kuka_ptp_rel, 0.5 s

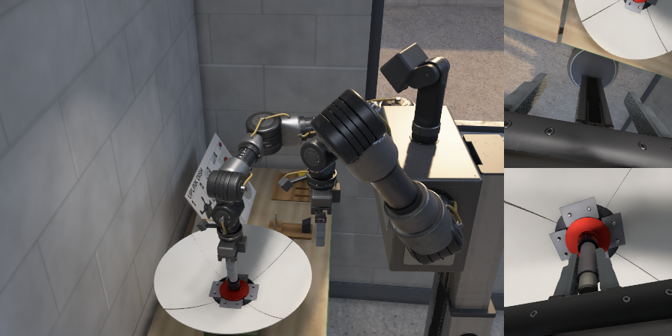R joints 87 -2 -98 73 -81 -1 173, 536 -5 206, 0 0 -100, -14 -99 0, 23. L joints 149 18 -110 142 -44 34 -143, 300 125 470, 0 0 -100, 0 -100 0, 110. Torso joints 808. Base. Camera 361 1243 1351, 7 -84 -54, -100 -6 -3

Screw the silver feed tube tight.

R: PTP_REL {A1 0.05, A2 0.02, A3 -0.01, A4 -0.02, A5 -0.01, A6 0.06, A7 -0.14}
R: GRIP(38.1)
L: PTP_REL {A1 -0.02, A2 0.07, A3 -0.06, A4 -0.03, A5 -0.04, A6 0.01, A7 -0.12}
